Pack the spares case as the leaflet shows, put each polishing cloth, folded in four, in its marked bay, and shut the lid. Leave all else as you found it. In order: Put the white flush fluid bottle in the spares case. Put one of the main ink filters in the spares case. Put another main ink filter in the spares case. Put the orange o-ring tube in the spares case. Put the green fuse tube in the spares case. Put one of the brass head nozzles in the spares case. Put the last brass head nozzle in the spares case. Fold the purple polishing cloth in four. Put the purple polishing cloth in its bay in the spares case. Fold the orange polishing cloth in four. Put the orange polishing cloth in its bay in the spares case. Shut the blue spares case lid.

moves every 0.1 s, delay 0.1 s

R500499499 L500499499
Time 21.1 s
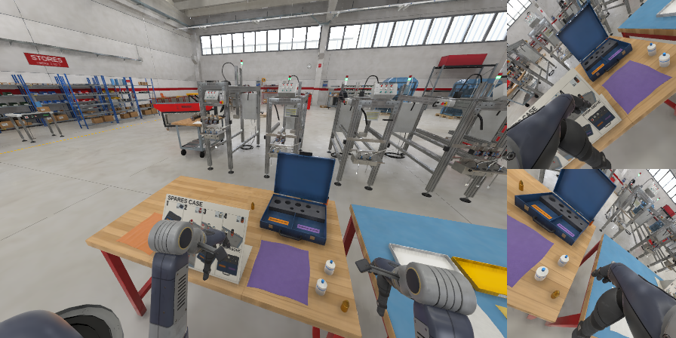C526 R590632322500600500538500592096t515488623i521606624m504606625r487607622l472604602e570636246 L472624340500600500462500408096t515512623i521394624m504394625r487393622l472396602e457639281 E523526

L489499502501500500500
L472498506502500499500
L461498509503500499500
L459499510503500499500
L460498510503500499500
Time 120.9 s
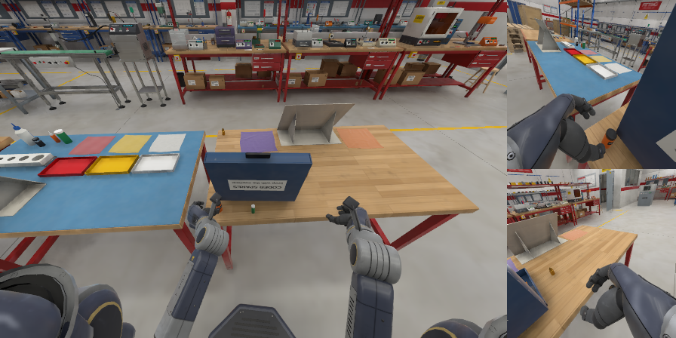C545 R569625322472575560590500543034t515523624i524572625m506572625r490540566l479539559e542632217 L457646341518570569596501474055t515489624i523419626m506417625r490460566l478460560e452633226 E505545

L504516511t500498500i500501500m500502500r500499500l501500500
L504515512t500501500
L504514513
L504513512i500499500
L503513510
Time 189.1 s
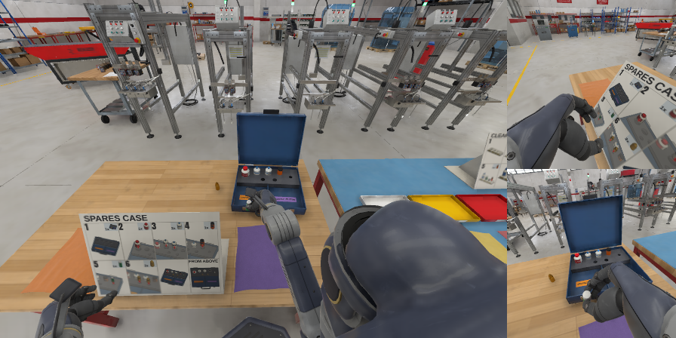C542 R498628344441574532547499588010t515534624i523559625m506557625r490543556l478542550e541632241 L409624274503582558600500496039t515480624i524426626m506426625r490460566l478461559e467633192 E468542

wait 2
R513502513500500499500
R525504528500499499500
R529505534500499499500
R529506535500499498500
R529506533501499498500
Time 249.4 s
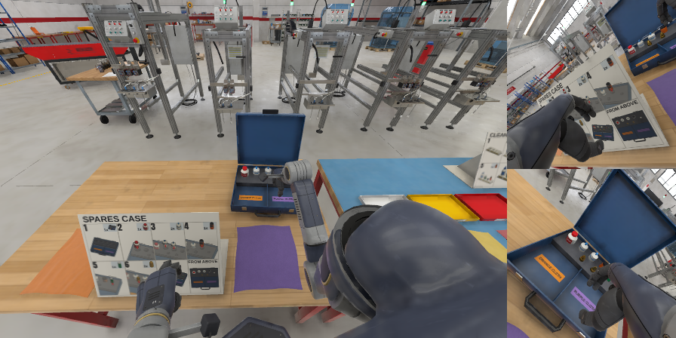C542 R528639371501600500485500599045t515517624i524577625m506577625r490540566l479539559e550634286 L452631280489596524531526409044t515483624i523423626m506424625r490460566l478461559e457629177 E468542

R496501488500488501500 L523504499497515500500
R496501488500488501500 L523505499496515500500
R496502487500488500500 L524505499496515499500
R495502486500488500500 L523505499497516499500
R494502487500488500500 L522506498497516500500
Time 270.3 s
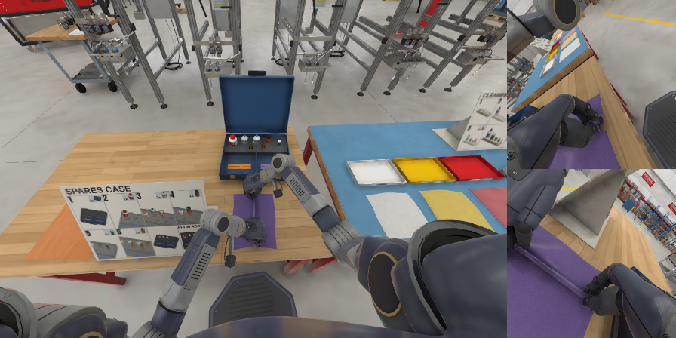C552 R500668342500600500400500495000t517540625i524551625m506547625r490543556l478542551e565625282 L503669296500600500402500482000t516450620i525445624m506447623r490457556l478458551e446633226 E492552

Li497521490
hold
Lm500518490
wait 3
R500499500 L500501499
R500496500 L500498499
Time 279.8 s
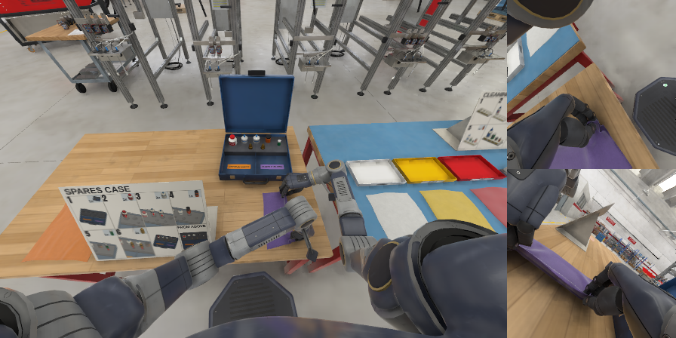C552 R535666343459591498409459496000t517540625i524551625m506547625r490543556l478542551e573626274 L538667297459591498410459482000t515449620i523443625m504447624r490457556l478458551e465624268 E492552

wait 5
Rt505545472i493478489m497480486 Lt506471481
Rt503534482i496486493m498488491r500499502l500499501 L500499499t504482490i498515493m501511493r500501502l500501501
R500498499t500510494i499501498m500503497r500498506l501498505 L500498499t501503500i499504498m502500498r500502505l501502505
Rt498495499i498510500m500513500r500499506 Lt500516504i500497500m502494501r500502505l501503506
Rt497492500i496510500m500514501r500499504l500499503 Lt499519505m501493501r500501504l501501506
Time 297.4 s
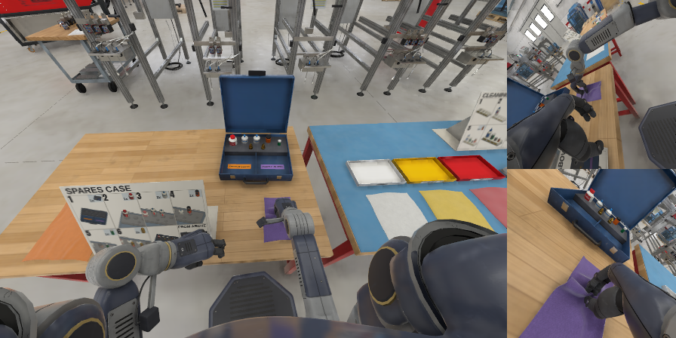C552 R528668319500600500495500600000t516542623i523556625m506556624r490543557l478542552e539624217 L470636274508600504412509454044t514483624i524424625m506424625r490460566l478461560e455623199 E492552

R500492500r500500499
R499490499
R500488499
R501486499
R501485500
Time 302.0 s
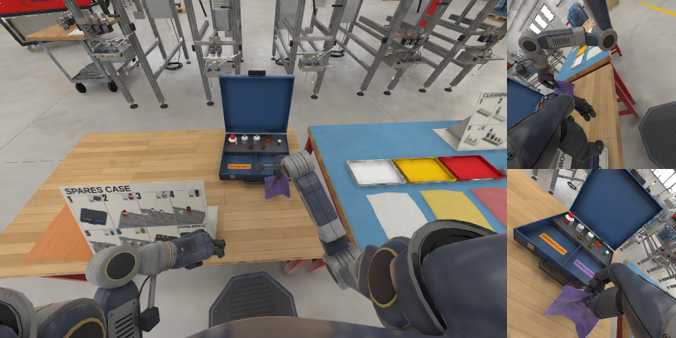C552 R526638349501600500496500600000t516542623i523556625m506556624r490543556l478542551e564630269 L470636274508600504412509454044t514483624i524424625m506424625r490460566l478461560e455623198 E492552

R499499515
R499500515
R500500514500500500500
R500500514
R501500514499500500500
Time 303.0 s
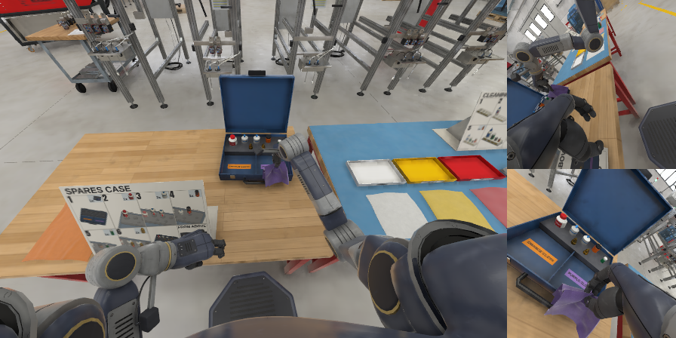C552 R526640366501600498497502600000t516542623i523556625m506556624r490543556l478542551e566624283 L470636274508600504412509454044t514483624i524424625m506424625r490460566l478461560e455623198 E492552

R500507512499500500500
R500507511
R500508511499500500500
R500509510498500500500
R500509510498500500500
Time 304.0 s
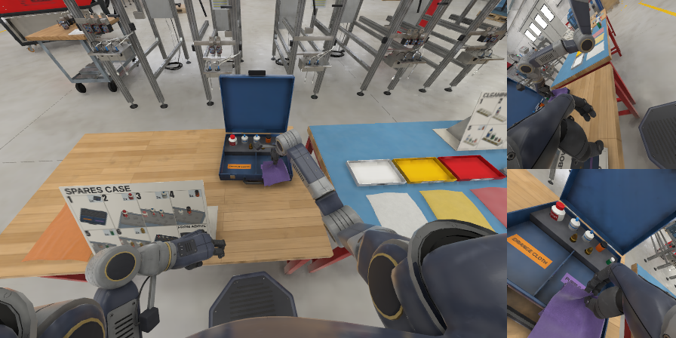C552 R527651378501600491497509600000t516542623i523556625m506555624r490543556l478542551e566619291 L470636274508600504412509454044t514483624i524424625m506424625r490460566l478461560e455623198 E492552

hold
hold
R500500499
hold
R499501500499501500500
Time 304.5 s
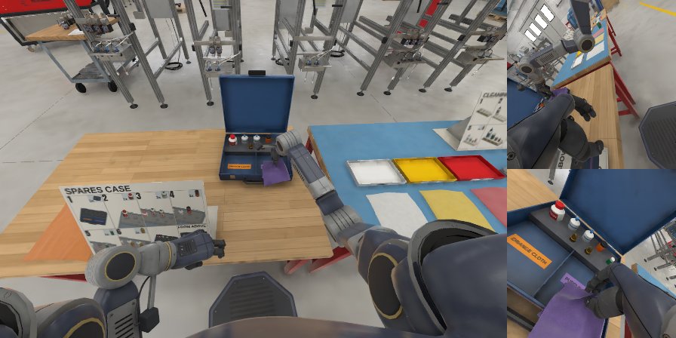C552 R527651378501600491497509600000t516542623i523556625m506555624r490543556l478542551e566619292 L470636274508600504412509454044t514483624i524424625m506424625r490460566l478461560e455623198 E492552

R498503502
R498503503499500500500
R498504502499500501500
R498504502499500501500
R499504503499500500500
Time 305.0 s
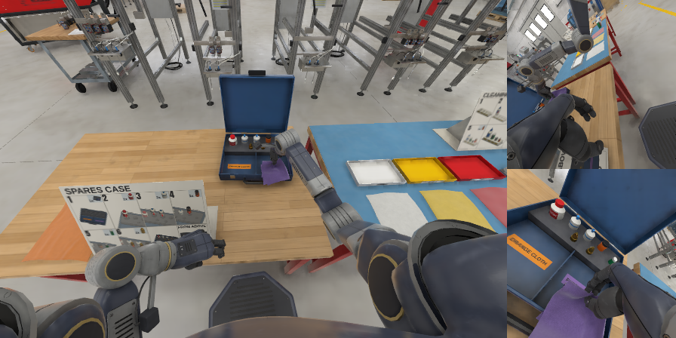C552 R526653380500599489497511599000t516542623i523556625m506555624r490543556l478542551e565618293 L470636274508600504412509454044t514483624i524424625m506424625r490460566l478461560e455623198 E492552

R500503503499500500500
R500503503499500500500
R499503503499500500500
R499504503
R500504503499500500500
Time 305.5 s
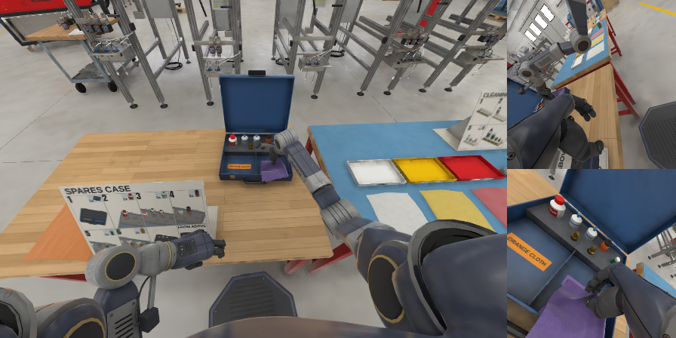C552 R525656382500599487497513599000t516542623i523556624m506555624r490543556l478542551e564617295 L470636274508600504412509454044t514483624i524424625m506424625r490460566l478461560e455623198 E492552

R500504504
R499503504
R499503503499500500500
R499503503
R499504503499500500500
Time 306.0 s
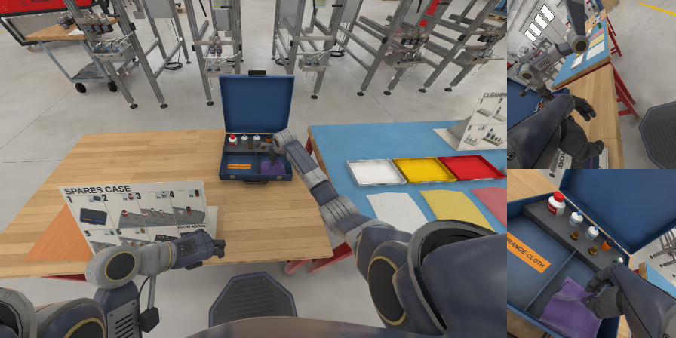C552 R525658384500599485497515599000t516542623i523556624m506555624r490543556l478542551e563615297 L470636274508600504412509454044t514483624i524424625m506424625r490460566l478461560e455623198 E492552

R500503503
R500502503499500500500
R500503503
R500503503499500500500
R500503503499500500500
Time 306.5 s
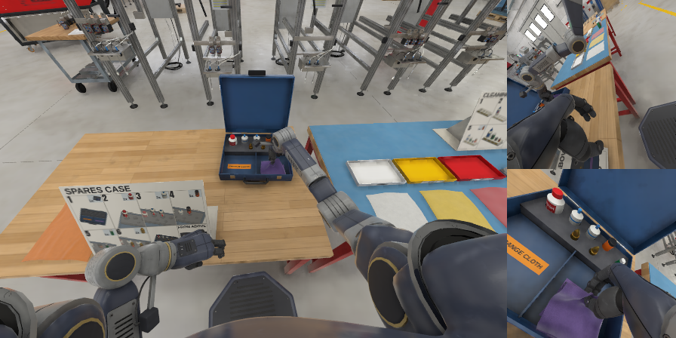C552 R525660386500598483497517598000t516542623i523556624m506555624r490543556l478542551e562614300 L470636274508600504412509454044t514483624i524424625m506424625r490460566l478461560e455623198 E492552

R500502504499500500500
R500502504499500500500
R500502504499500500500
R500501504499500500500
R500501505499500500500
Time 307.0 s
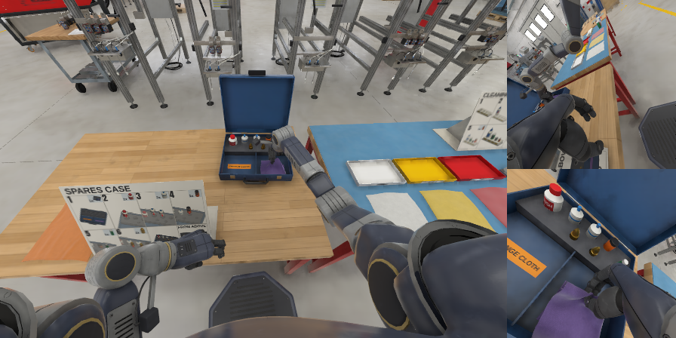C552 R525662389500598480497520598000t516542623i523556624m506555624r490543556l478542551e561611302 L470636274508600504412509454044t514483624i524424625m506424625r490460566l478461560e455623198 E492552

R500502505
R500502504499500500500
R500502503
R500502504499500500500
R500501504
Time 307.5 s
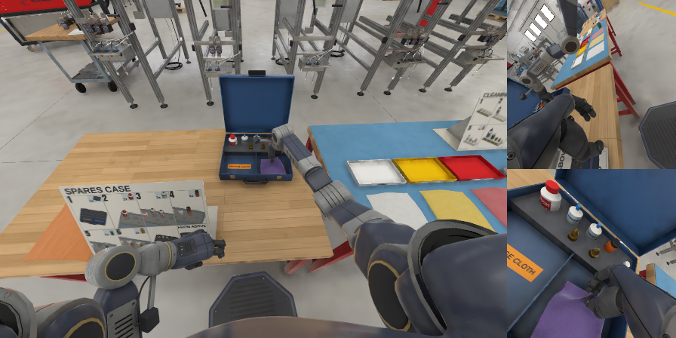C552 R525664391500598478497522598000t516542623i523556624m506555624r490543556l478542551e559608305 L470636274508600504412509454044t514483624i524424625m506424625r490460566l478461560e455623198 E492552

R500500504499500500500
R500501504
R499500504499500500500
R499500503
R500499501
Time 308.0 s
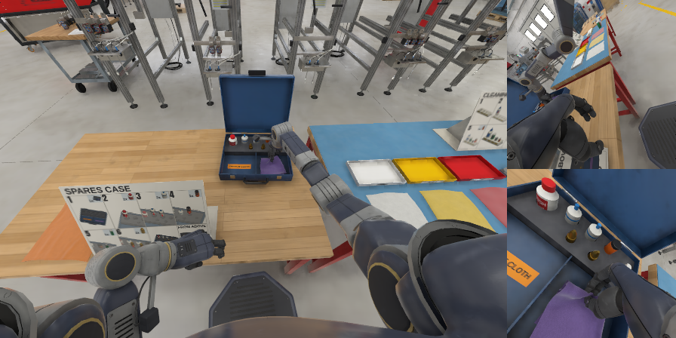C552 R525664394500597476497524597000t516542623i523556624m506555624r490543556l478542551e556605308 L470636274508600504412509454044t514483624i524424625m506424625r490460566l478461560e455623198 E492552

hold
hold
hold
R500501499502500499500
R500502499504500499500
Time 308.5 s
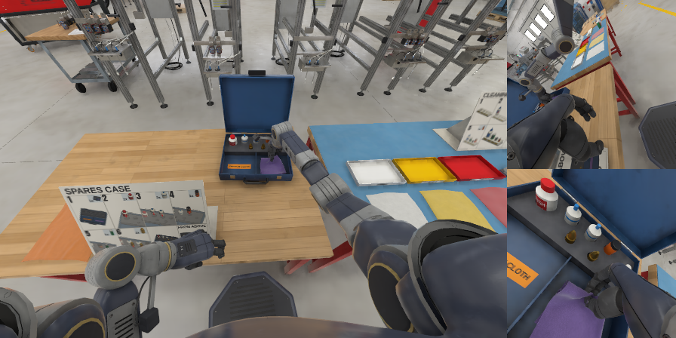C552 R525664395501597476497524597000t516542623i523556624m506555624r490543556l478542551e556604309 L470636274508600504412509454044t514483624i524424625m506424625r490460566l478461560e455623198 E492552

R500501498505500500500t500504498i500497499m499498499r500499502l501500501
R500499498506500500500t499496500i500502500m500503500r500499504l501497503
R501497499507500500500t499487502i500509501m500510502r500498508l501498507
R501495499507500500500t499486502i500510501m500511502
R501491501506500500500l500500504
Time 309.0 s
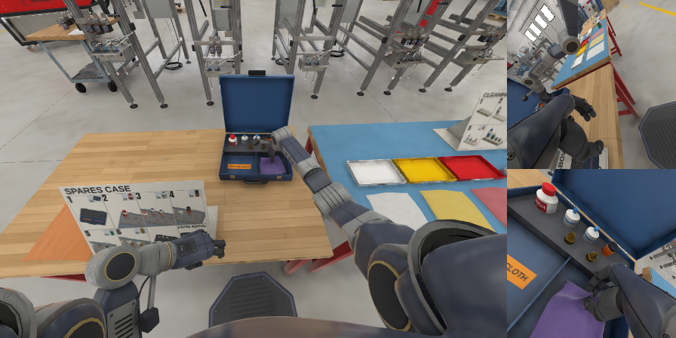C552 R525664395501599487497513599012t515535624i523562625m506562625r490541562l479539556e559609305 L470636274508600504412509454044t514483624i524424625m506424625r490460566l478461560e455623198 E492552

R501487503505500500500t500496500i500502500m500502500r500500502
R501485503505500500500r500500502l500500501
R500482501505500501500
R498479497504500501500
R497477493504500500500e507502496
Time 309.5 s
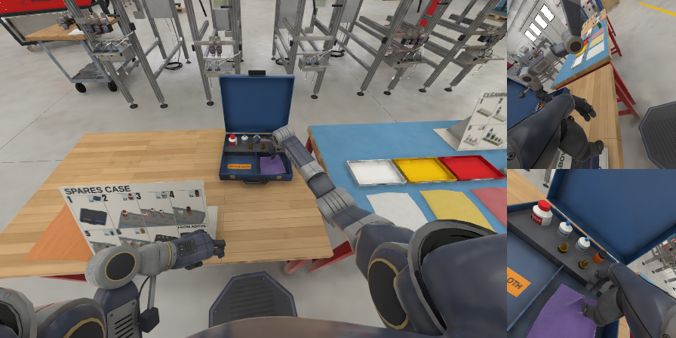C552 R525656396500600497497503600023t515528624i523566625m506566625r490540566l478539559e561612302 L470636274508600504412509454044t514483624i524424625m506424625r490460566l478461560e455623198 E492552

R495480488
R495485486
R497491491
R499496497
hold
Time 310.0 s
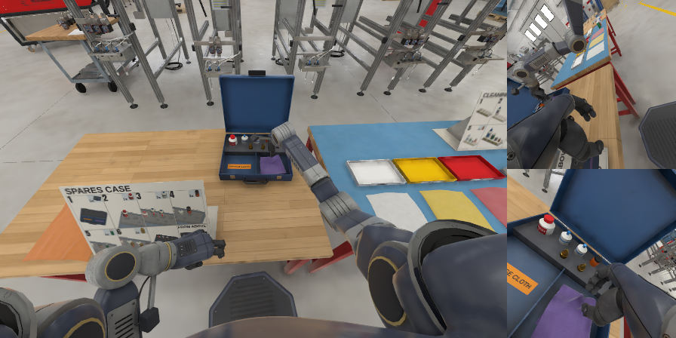C552 R523649392501600500497500600023t515528624i523566625m506566625r490540566l478539559e563614300 L470636274508600504412509454044t514483624i524424625m506424625r490460566l478461560e455623198 E492552

hold
hold
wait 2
R499499499
hold
hold
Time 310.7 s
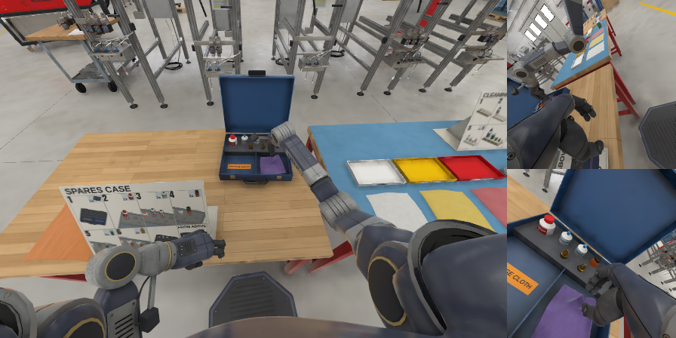C552 R523649392501600500497500600023t515528624i523566625m506566625r490540566l478539559e563613300 L470636274508600504412509454044t514483624i524424625m506424625r490460566l478461560e455623198 E492552

hold
R495504496498500500500
R491510493496500500500
R489513493495500500500
R490513493494500500500
R490512492494500500500
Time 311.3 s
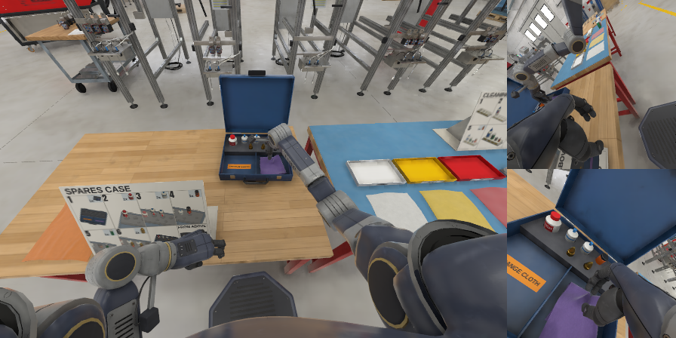C552 R520653390501600494497506600023t515528624i523566625m506566625r490540566l478539559e561613300 L470636274508600504412509454044t514483624i524424625m506424625r490460566l478461560e455623198 E492552

R491512492495500500500
R494511495497500500500
R498510498
R500510499
R500510498
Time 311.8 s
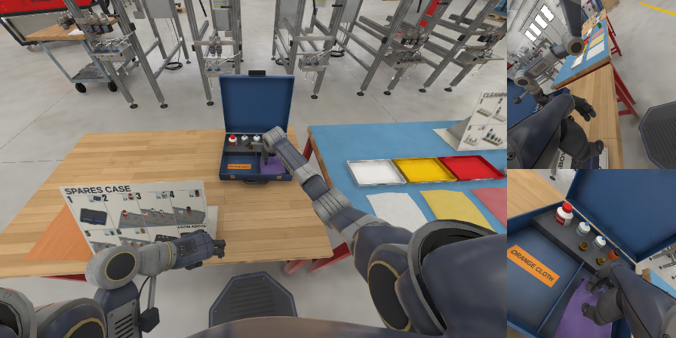C552 R516659387501599487497513599023t515528624i523566625m506566625r490540566l478539559e558613301 L470636274508600504412509454044t514483624i524424625m506424625r490460566l478461560e455623198 E492552

R500506499
R500501499
hold
R500499499
hold
R501500498499500500500
R502501498
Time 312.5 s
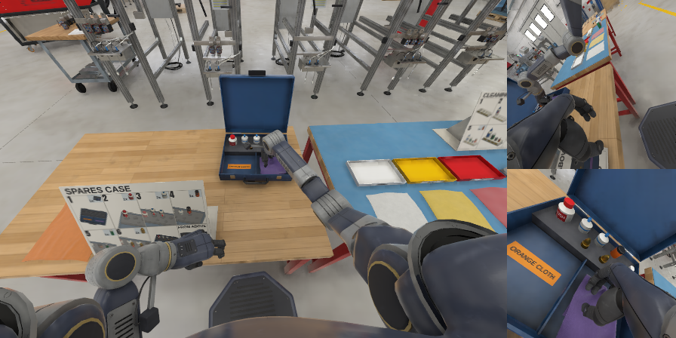C552 R516662387501599487497513599023t515528624i523566625m506566625r490540566l478539559e558613301 L470636274508600504412509454044t514483624i524424625m506424625r490460566l478461560e455623198 E492552

R502502499
R500503499
R499503500
R500503500
R499501502
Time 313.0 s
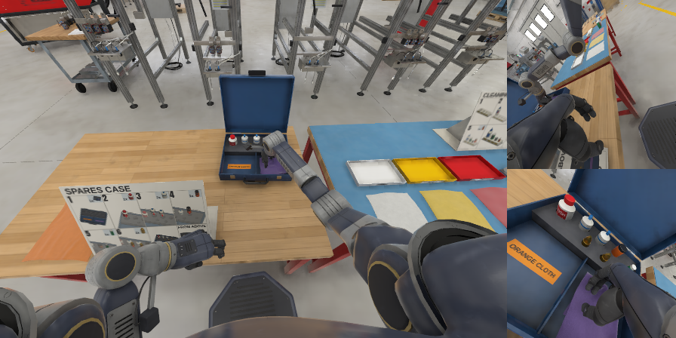C552 R516664387501599486497514599023t515528624i523566625m506566625r490540566l478539559e558613301 L470636274508600504412509454044t514483624i524424625m506424625r490460566l478461560e455623198 E492552

R499500503
R499500504
R500500504
R499499504
R499499504
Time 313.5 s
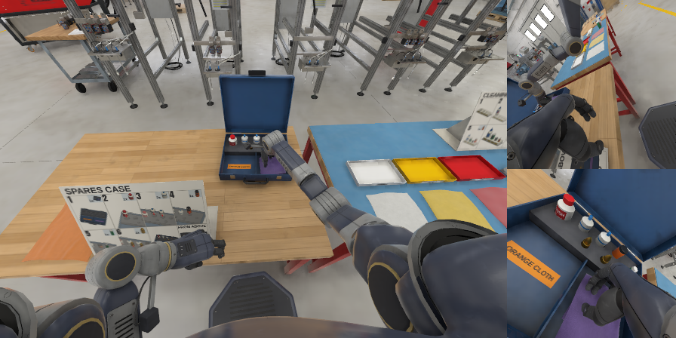C552 R516664389501599486497514599023t515528624i523566625m506566625r490540566l478539559e557612302 L470636274508600504412509454044t514483624i524424625m506424625r490460566l478461560e455623198 E492552

R499498504
R500499504
R500499504
R499499504
R499498504
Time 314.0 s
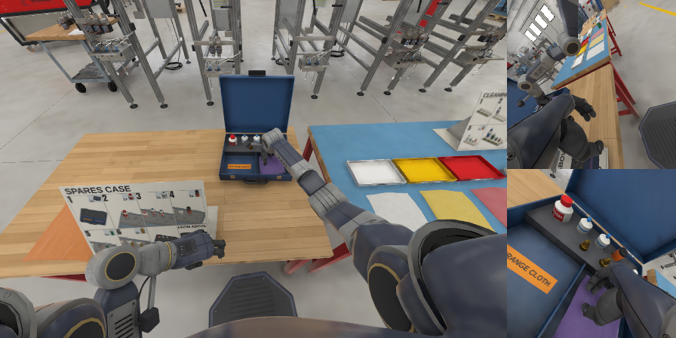C552 R516664392501599486497514599023t515528624i523566625m506566625r490540566l478539559e555610304 L470636274508600504412509454044t514483624i524424625m506424625r490460566l478461560e455623198 E492552

R499499504
R499499502
hold
hold
R501496499
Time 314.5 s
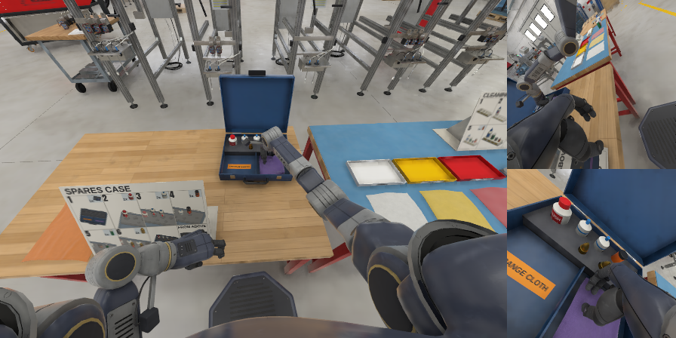C552 R515664393501599486497514599023t515528624i523566625m506566625r490540566l478539559e554608306 L470636274508600504412509454044t514483624i524424625m506424625r490460566l478461560e455623198 E492552

R501493499
R500491499
R499490499
R500487498503500500500
R502484496505500500500
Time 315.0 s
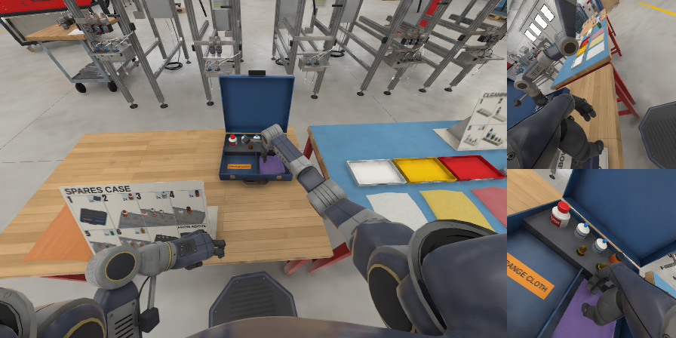C552 R515661393501599486497514599023t515528624i523566625m506566625r490540566l478539559e555608306 L470636274508600504412509454044t514483624i524424625m506424625r490460566l478461560e455623198 E492552

R503482494506500500500
R503482492506499500500
R504482490505498500500e512507491
R504482487504496500500
R504481485503495501500
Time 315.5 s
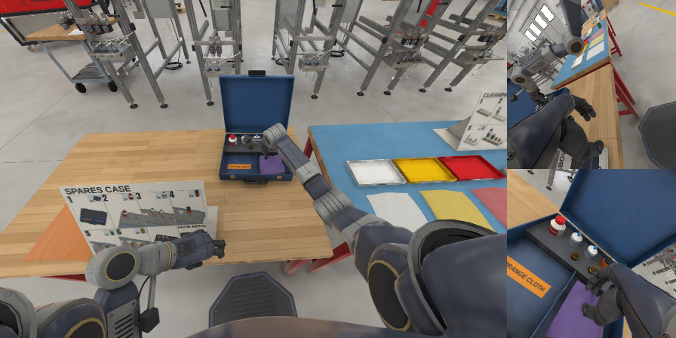C552 R517651391501600497496503600023t515528624i523566625m506566625r490540566l478539559e560613301 L470636274508600504412509454044t514483624i524424625m506424625r490460566l478461560e455623198 E492552

R504482485502496500500
R503488490501498500500
hold
hold
hold
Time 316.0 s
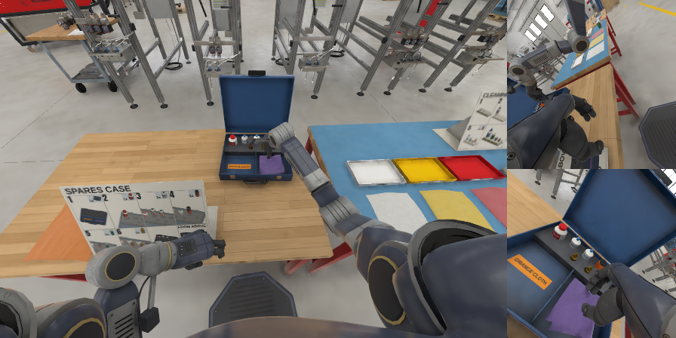C552 R518644386500600501490499600023t515528624i523566625m506566625r490540566l478539559e564616297 L470636274508600504412509454044t514483624i524424625m506424625r490460566l478461560e455623198 E492552

hold
hold
R500496490500496500500t500491500i500509500m500509500
R501494481500493500500t500489500i500511500m500511500
R502493477501492500500
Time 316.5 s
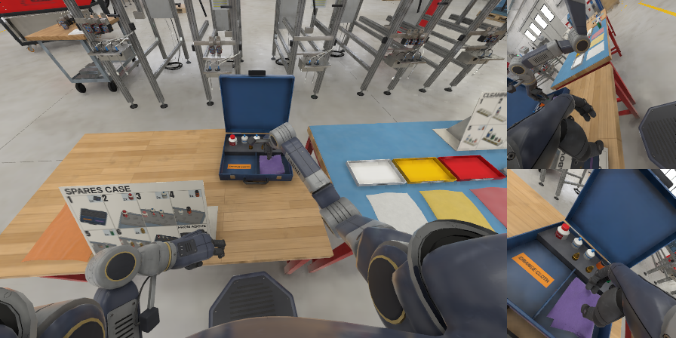C552 R518644383500600500486500599032t515524624i523571625m506571625r490540566l478539559e564616296 L470636274508600504412509454044t514483624i524424625m506424625r490460566l478461560e455623198 E492552

R503492476500492500500
R504493476500492500500
R503494477500492500500
R502495478499492499500
R501495478499492500500
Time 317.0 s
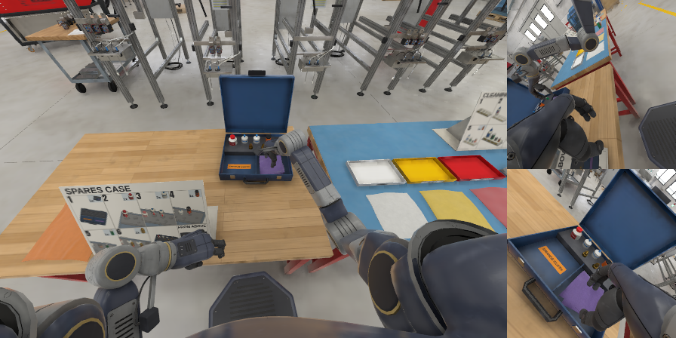C552 R520640371500600501471499596045t515517624i523577625m506577625r490540566l478539559e567622287 L470636274508600504412509454044t514483624i524424625m506424625r490460566l478461560e455623198 E492552

R502496478500492500500e506505487
R503497477500492500500
R503498475500492500500
R502498475500491500500
R503498476500490500500
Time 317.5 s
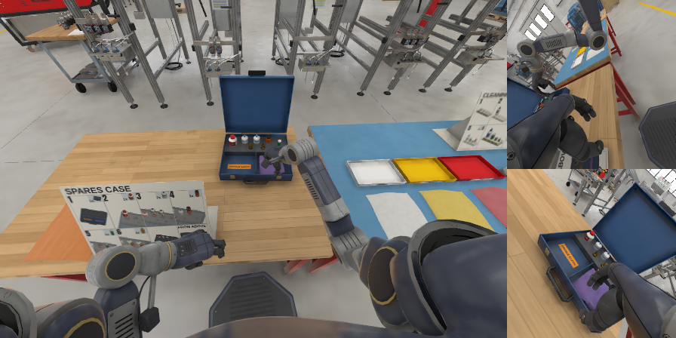C552 R521639358500600501457499590045t515517624i523577625m506577625r490540566l478539559e569625279 L470636274508600504412509454044t514483624i524424625m506424625r490460566l478461560e455623198 E492552

R504498475500490500500
R504499473500490500500
R504500471500490501500
R504501470500490501500
R503501470500490500500
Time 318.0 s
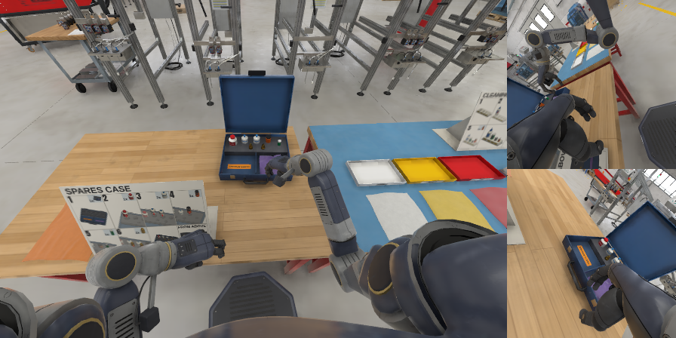C552 R523638344499600502440497580045t515517624i523577625m506577625r490540566l478539559e567630266 L470636274508600504412509454044t514483624i524424625m506424625r490460566l478461560e455623198 E492552

R503500470500490500500
R504500469500490501500
R504500469500490501500
R504500470500490500500
R503500471501490500500
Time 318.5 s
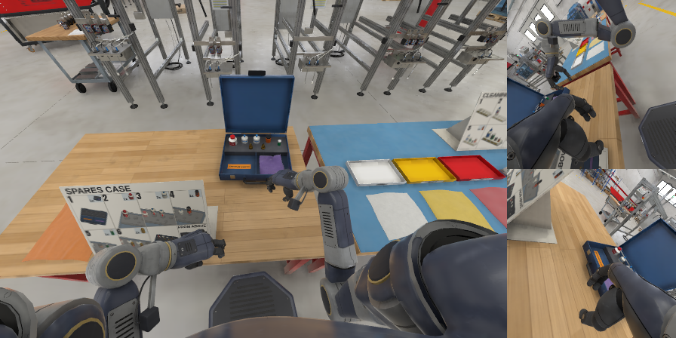C552 R525639327497600503426496567045t515517624i523577625m506577625r490540566l478539559e558633251 L470636274508600504412509454044t514483624i524424625m506424625r490460566l478461560e455623198 E492552

R502500471501490500500
R502499473500490500500
R501500475500490500500
R501501478500491501500
R501501480500491501500
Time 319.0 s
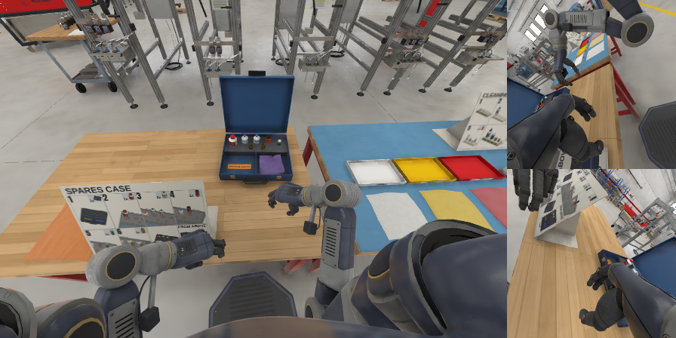C552 R526639313496600504415494552045t515517624i523577625m506577625r490540566l478539559e545632240 L470636274508600504412509454044t514483624i524424625m506424625r490460566l478461560e455623198 E492552

R500500480499492500500e485496492
R499500480499493500500e484496491
R500502481500493501500
R500503481500493501500
R500503482500493501500
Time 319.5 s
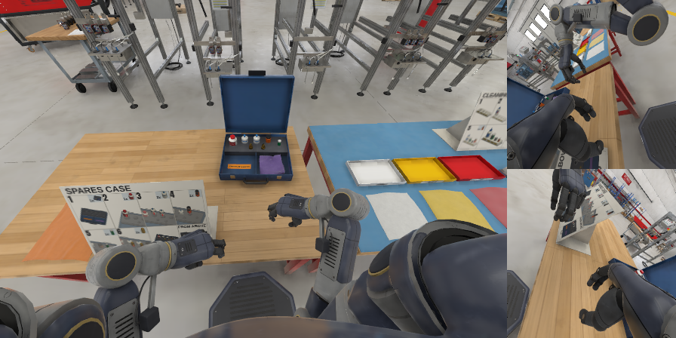C552 R526639302494600503408493539045t515517624i523577625m506577625r490540566l478539559e536630233 L470636274508600504412509454044t514483624i524424625m506424625r490460566l478461560e455623198 E492552

R500502483500493500500
R500502483500492500500
R500502483500492501500
R500502484500493501500
R500502486500494500500
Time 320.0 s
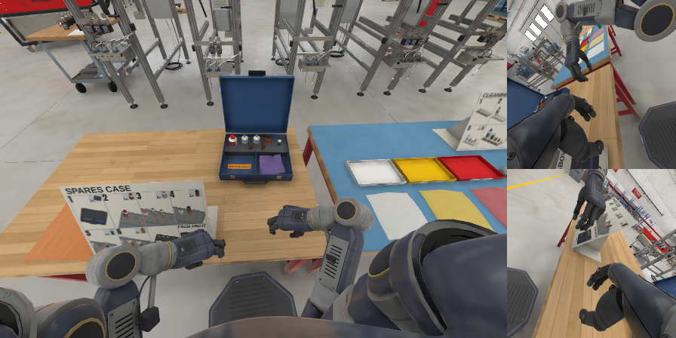C552 R526641293492600503404491525045t515517624i523577625m506577625r490540566l478539559e530627228 L470636274508600504412509454044t514483624i524424625m506424625r490460566l478461560e455623199 E492552

R500501492500496500500
hold
hold
hold
hold
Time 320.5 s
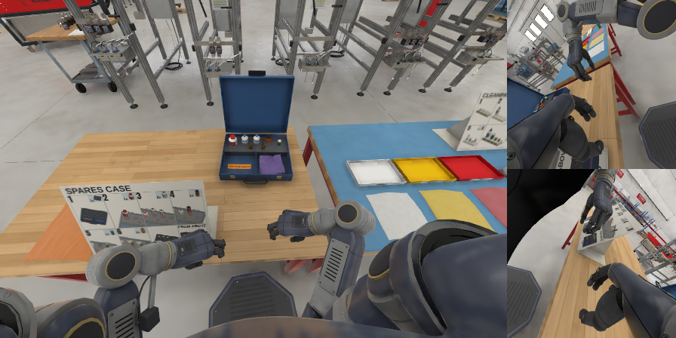C552 R526641290492600503403491521045t515517624i523577625m506577625r490540566l478539559e529626226 L470636274508600504412509454044t514483624i524424625m506424625r490460566l478461560e455623199 E492552

hold
R500501500
hold
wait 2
B499503499
B496512496
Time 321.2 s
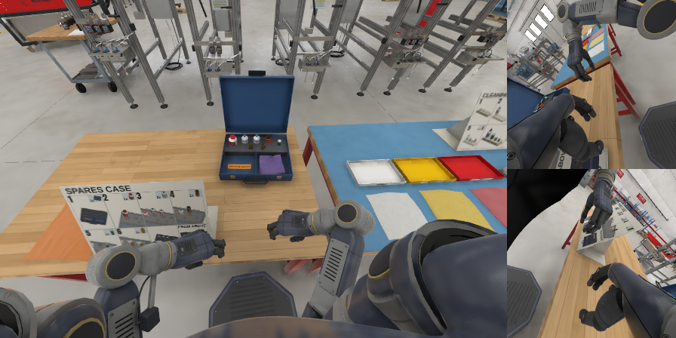C552 R526642290492600503403491521045t515517624i523577625m506577625r490540566l478539559e529626226 L470636274508600504412509454044t514483624i524424625m506424625r490460566l478461560e455623199 E492552

B492526491
B488538486
B485548483
B484554481
B483557480
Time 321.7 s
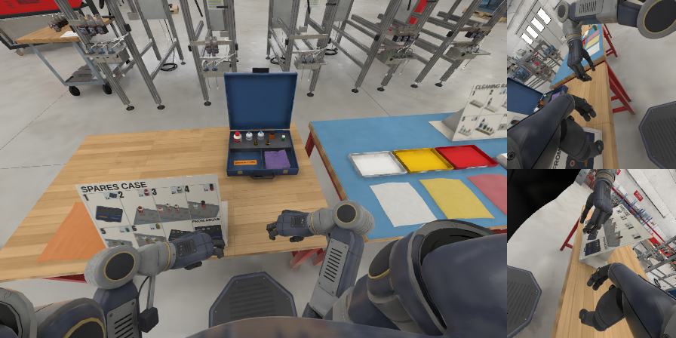C552 R525641290492600503403491521045t515517624i523577625m506577625r490540566l478539559e531625227 L469636274508600504412509454044t514483624i524424625m506424625r490460566l478461560e458623199 E492552

B483556480
B484551481
B487544484
B490534488
R503500501 B493522492
